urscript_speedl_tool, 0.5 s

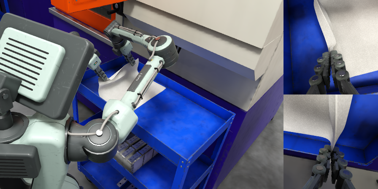R 10 636 1115, 37 84 41, -74 0 68, 3. L -113 635 964, 37 84 40, 74 0 -68, 3. Camera 1450, 6 60 80, 100 -10 0

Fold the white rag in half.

speedl(in_tool([-0.011, -0.145, -0.003, 0.10, 0.00, -0.06]), a=5) # right
rq_move(246) # right
speedl(in_tool([0.009, 0.141, -0.003, -0.11, 0.01, -0.05]), a=5) # left
rq_move(244) # left
